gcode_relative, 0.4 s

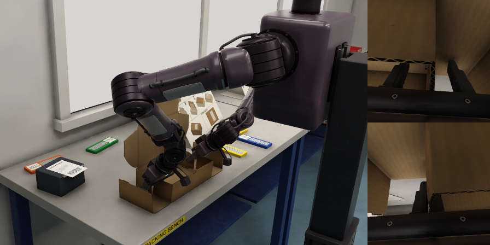R 455 -143 45, 71 -3 -70, 3 100 0, 3. L 468 95 21, 50 -6 -86, 11 99 0, 61. Base. Camera -269 1089 737, 49 -79 -36, -84 -54 4

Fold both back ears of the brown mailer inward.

T1 G91 G1 X-0.3 Y-0.2 Z0.1 A0.0 B0.0 C0.0 S4.5
T2 G91 G1 X0.2 Y0.2 Z-4.8 A0.3 B-0.4 C0.2 S0.0
